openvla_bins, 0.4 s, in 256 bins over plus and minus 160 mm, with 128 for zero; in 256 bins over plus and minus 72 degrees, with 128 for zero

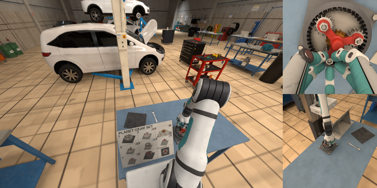R 370 289 891, 0 78 63, -95 -20 25, 18, tips 0 -17 147, 16 -5 146, 10 14 147, -10 14 146, -17 -6 146. Base. Camera 883, 0 -78 -63

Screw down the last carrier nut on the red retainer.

127 132 131 128 66 78 22 128 131 128 128 128 128 126 125 128 130 127 128 130 129 128 128 128 128
